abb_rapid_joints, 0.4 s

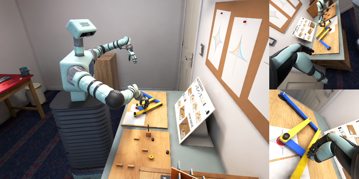R joints 68 61 -81 118 53 -59 78, 467 -132 69, 0 0 -100, 88 47 0, 8, tips 13 26 104, 18 47 106, 3 47 105. L joints 20 85 5 106 139 -93 -9, 420 369 273, 0 0 -100, -50 87 0, 81, tips 13 10 103, 18 -89 104, 3 -90 105. Torso joints 247. Base. Camera 348 -1105 734, 5 88 -46, 100 -8 -5
T_ROB_R: MoveAbsJ [67.7,60.9,-80.7,117.6,53.4,-59.4,77.8], vmax, fine, tool0;
T_ROB_R: g_MoveTo 8.4;
T_ROB_R: Set_thumb [12.9,26.4,104.4];
T_ROB_R: Set_index [17.8,47.3,105.5];
T_ROB_R: Set_middle [2.8,47.4,104.9];
T_ROB_L: MoveAbsJ [19.7,84.7,5.0,106.3,139.4,-92.8,-8.8], vmax, fine, tool0;
T_ROB_L: g_MoveTo 80.6;
T_ROB_L: Set_thumb [12.8,10.3,103.3];
T_ROB_L: Set_index [17.8,-89.0,104.3];
T_ROB_L: Set_middle [3.4,-89.5,105.2];
Set_torso [246.5];
Set_base [0.0,0.0,0.0];

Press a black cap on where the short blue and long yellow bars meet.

T_ROB_R: MoveAbsJ [67.2,60.5,-80.8,117.1,52.7,-59.1,77.8], vmax, fine, tool0;
T_ROB_R: g_MoveTo 0.0;
T_ROB_R: Set_thumb [14.5,36.7,101.6];
T_ROB_R: Set_index [17.7,39.6,102.9];
T_ROB_R: Set_middle [3.2,44.4,103.5];
Set_base [0.1,-0.2,0.0];
